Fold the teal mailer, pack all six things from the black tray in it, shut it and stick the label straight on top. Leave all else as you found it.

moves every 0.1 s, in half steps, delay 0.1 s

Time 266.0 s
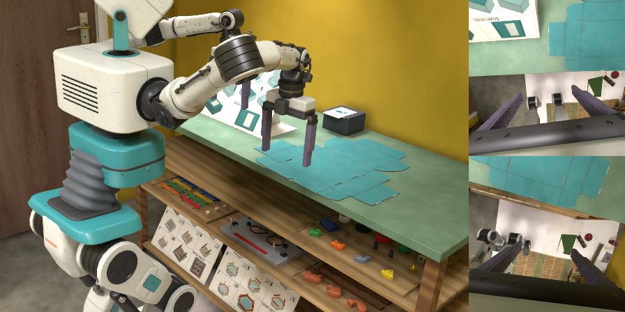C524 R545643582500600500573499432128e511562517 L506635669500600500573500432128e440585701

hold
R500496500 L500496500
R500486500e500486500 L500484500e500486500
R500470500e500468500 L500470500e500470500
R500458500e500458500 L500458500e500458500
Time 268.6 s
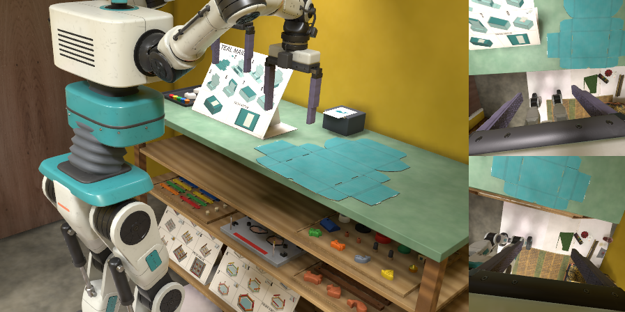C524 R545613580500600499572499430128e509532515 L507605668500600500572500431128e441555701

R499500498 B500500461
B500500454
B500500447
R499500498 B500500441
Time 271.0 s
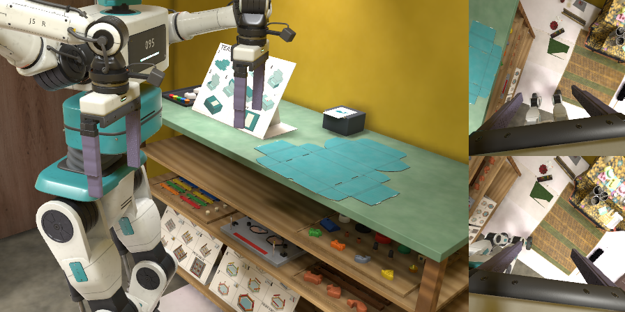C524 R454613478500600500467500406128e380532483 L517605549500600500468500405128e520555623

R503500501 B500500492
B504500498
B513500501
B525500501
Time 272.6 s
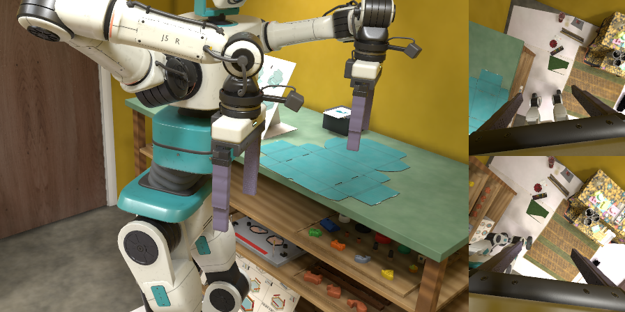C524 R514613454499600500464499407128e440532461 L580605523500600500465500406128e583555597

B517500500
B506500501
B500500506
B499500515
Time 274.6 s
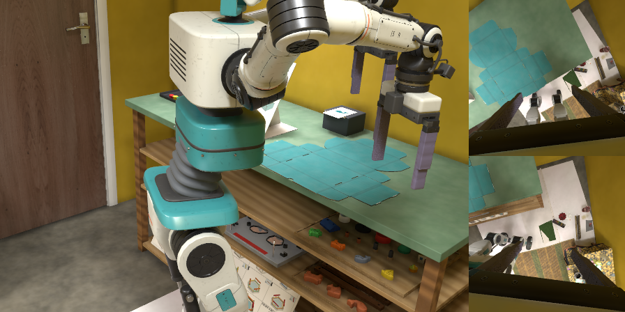C524 R595613502500600499535499406128e535532458 L598605597500600500535500406128e553555655

B500500567
B500500561
B500500554
R499500498 B500500547
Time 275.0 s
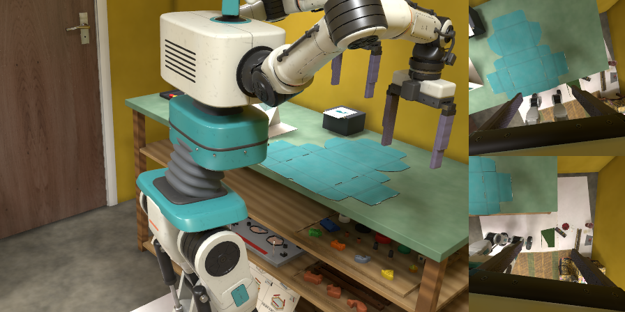C524 R607613525500600499553499415128e558532470 L591605619500600500554500416128e535555667

B500500540
L501500497 B500500531
B500500522
B500500513
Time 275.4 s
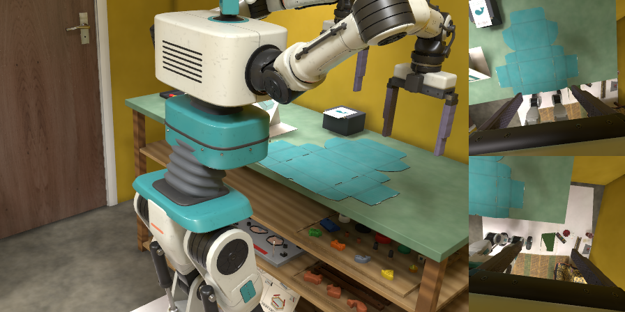C524 R613613541500600499564499423128e571532480 L584605632500600500565500424128e522555672

R501500497
hold
R499500498
hold
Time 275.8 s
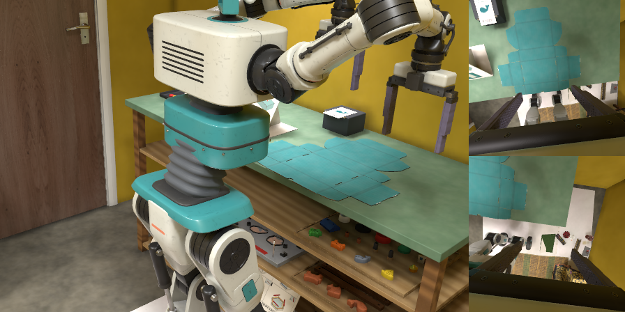C524 R613613542500600499565499424128e572532481 L583605633500600500566500425128e521555672

L500500500
hold
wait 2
L499502498498498501500
L499504492496496500500
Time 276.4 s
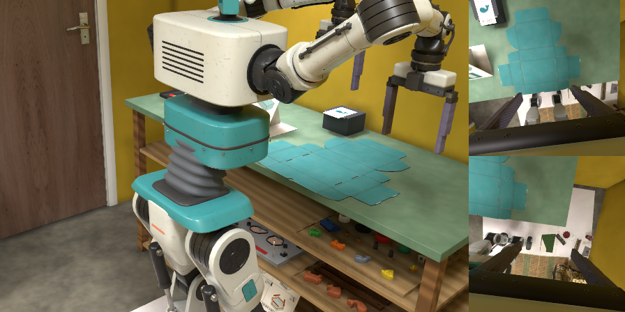C524 R613613542500600500565499424128e572532481 L583605633500600500566500425128e521555672

L498506484492492501500e499502503
L496508474486488503500e499500503
L497508465481484505500e497500503
L495510459477480507500e495508508
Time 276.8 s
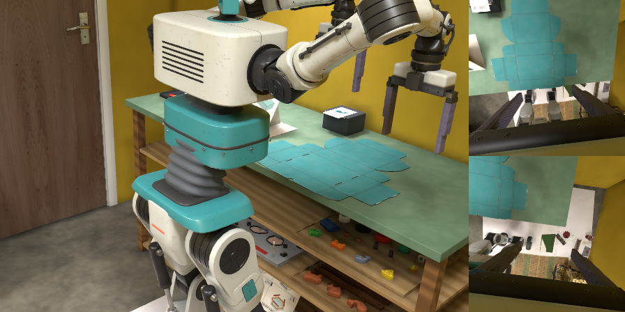C524 R613613542500600500565499424128e572532481 L583607627498599489572494431128e521555672

L495508453472474506500e495508510
L493506443469470509500e493508511
L495502436464464513500e495508510
L496496431460460519500e492512514
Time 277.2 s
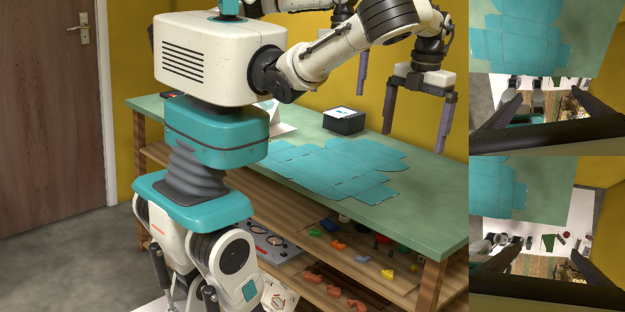C524 R613613542500600500565499424128e572532481 L582608617496595470585487448128e520557674

L499486430458454524500e492514514
L503478428456450529500e490514514
L509468428451446535500e490512514
L516460434447442541500e491514516
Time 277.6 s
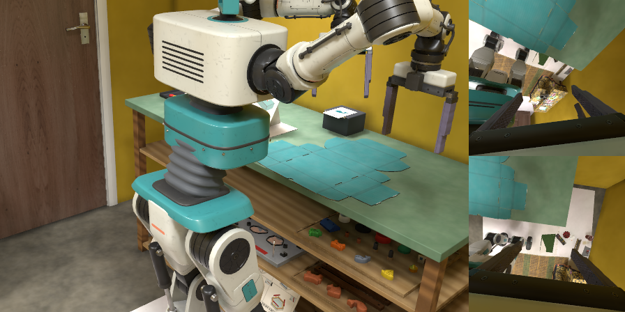C524 R613613542500600500565499424128e572532481 L582603599496576436600498492128e518560677

L526450443445438548500e486518520
L539444456445434557500e489516517
L553440471441432565500e489514517
L566438488437432573500e489518517
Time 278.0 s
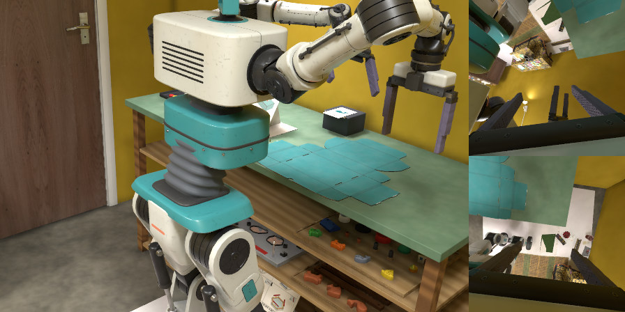C524 R613613542500600500565499424128e572532481 L591591589509544411584545531128e516562681

L578444509436432580500e485520518
L589456533432432585500e485520518
L598470557429432589500e484520519
L602490579426432592500e484520519
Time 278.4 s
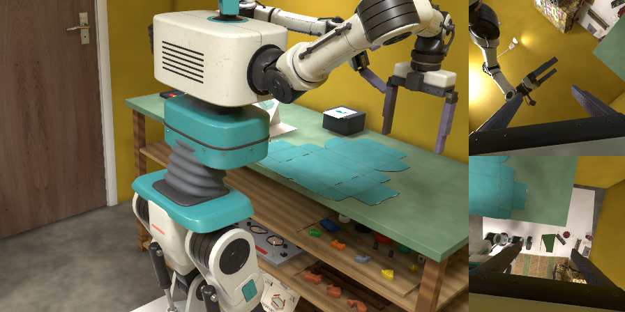C524 R613613542500600500565499424128e572532481 L610582596540512409520596521128e513566684

L599516600422434595500e482522520
L593544617419434597500e480524520
L581574630415434598500e479522518
L562602637414434596500e482518515
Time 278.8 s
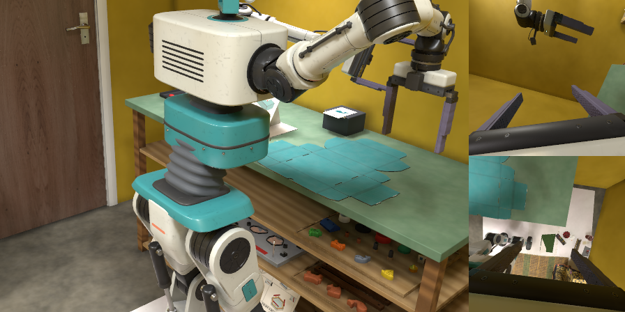C524 R613613542500600500565499424128e572532481 L628588617571505430460584465128e510569687

L539626639414432594500e478518517
Re499498498 L514644636414430590500e480518516
Re503498501 L490654632419426586500e482516513
L469650629432426581500e483510513
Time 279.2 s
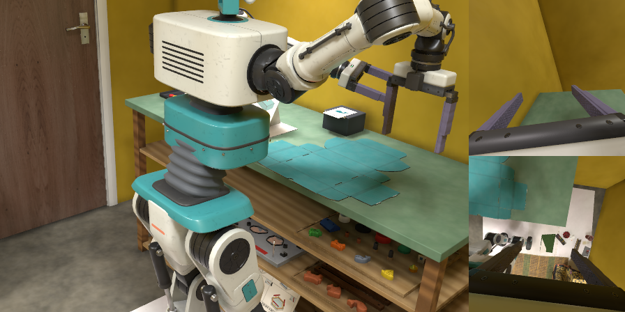C524 R613613542500600500565499424128e572532481 L634617647589528464461506408128e506573690

Re500494500 L457626625450430572500e488502509
Re498498501 L450594611471442560500e493492505
L448560594487454552500e496486501
L447534582496464546500
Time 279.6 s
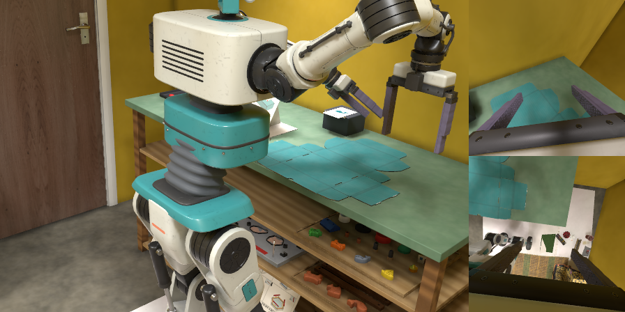C524 R613613542500600500565499424128e572531481 L625641672577563491516467407128e503574692

L444520566497472544500
L440512550496476540500
L437506536495482538500
L437502526494486536500
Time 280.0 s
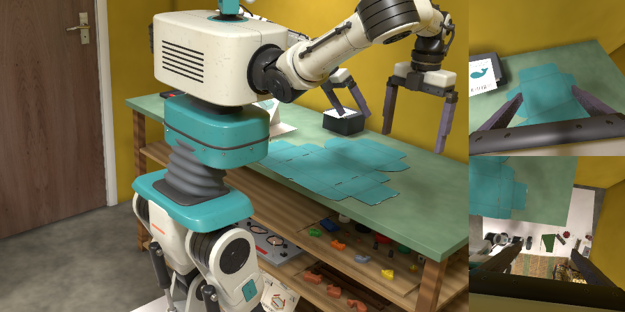C524 R613613542500600500565499424128e572532481 L612646685554584502545473415128e503570692

L438500517493488533500
L438498512492490531500
L438500511492492531500
L438504511492494529500
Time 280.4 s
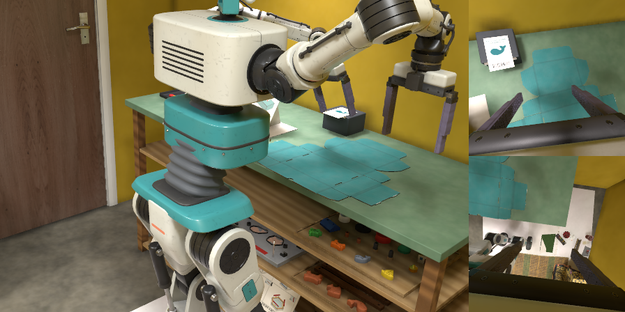C524 R613613542500600500565499424128e572532481 L598646689532595500557481420128e503567692

L438508512493496526500
L442512515495496526500
L445516514496498523500e504500499
L454516513496500518500e502498499
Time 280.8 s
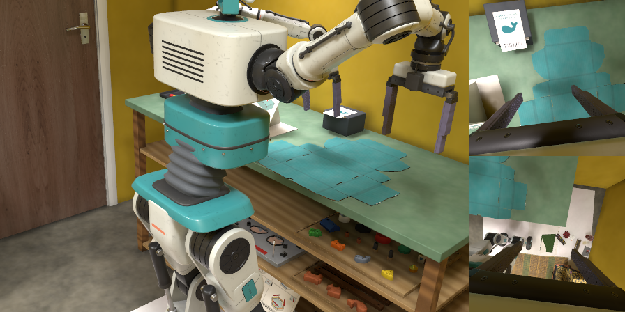C524 R613613542500600500565499424128e572532481 L585648692513599496563489423128e502567693

L466510513499500513500e502498499
L479506508498498507500
L493502503
hold
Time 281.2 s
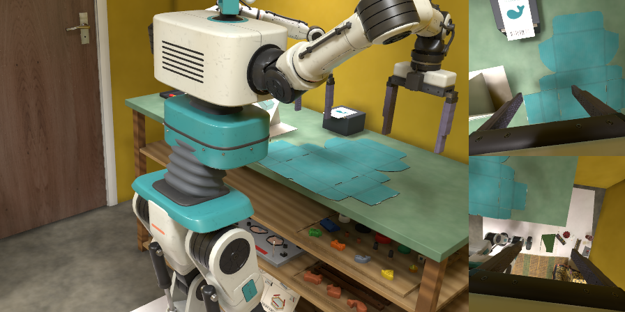C524 R613613542500600500565499424128e572532481 L578650694505600494564492424128e501567693

L500500500501500502500
hold
hold
hold
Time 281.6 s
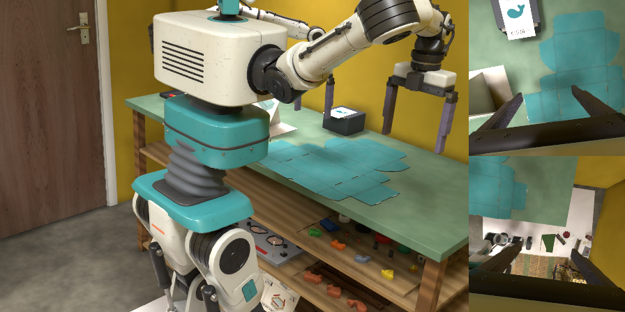C524 R613613542500600500565499424128e572532481 L578650694504600495564493424128e502567693

R503502501503502501500
R508506504507506502500e505518490
R511510507510508505500
R514514510513510506500e515538482
R516520513515512507500e518548478
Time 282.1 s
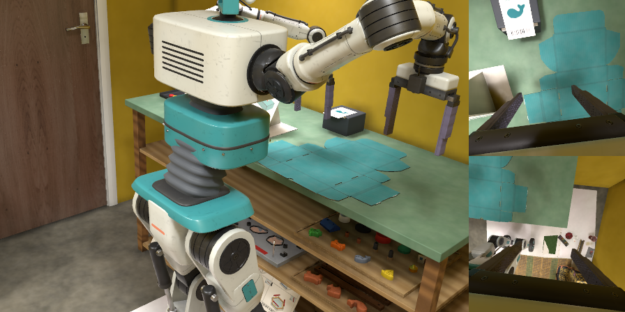C524 R614614543498600504562504422128e573535479 L578650694504600495564493424128e502567693

R519526516518514508500e520556480
R521530522521514511500e523562483
R522536530522514513500e529570487
R521542539523514515500e534576494
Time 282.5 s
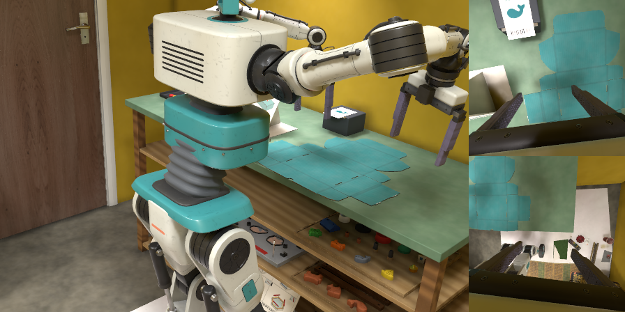C524 R619620548491597521552522417128e579551474 L578650694504600495564493424128e502567693

R520548548521512516500e539580502
R517550558520510518500e545582513
R513554568518508519500e550580524
R506556579514506520500
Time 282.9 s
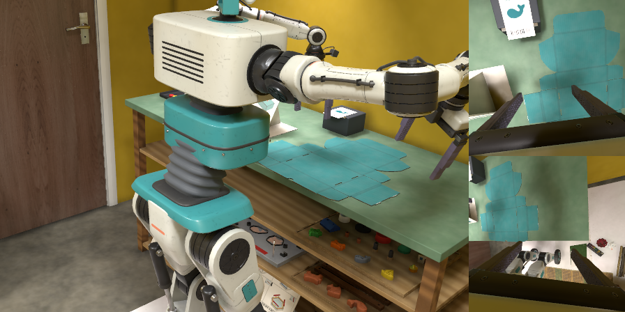C524 R623629557482592535542539418128e586565475 L578650694504600495564493424128e502567693

R501556589511502519500e558574551
R496554598508498516500e558564564
R492550603503494514500e558548576
R489546607500492511500e556540586
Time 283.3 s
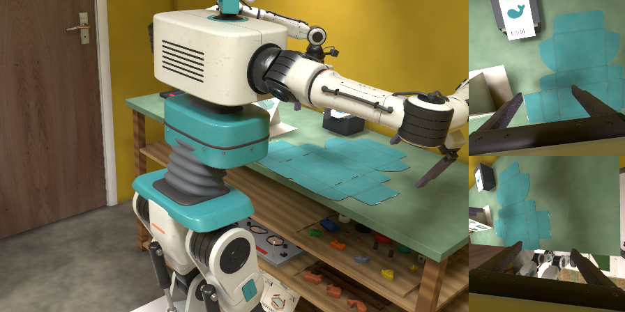C524 R623642576469585543533552422128e599581487 L578650694504600495564493424128e502566693

R484540606496490506500e552526594
R480536601493488503500e545516598
R485530596489488498500e541498604
R486526588486486492500e533490605
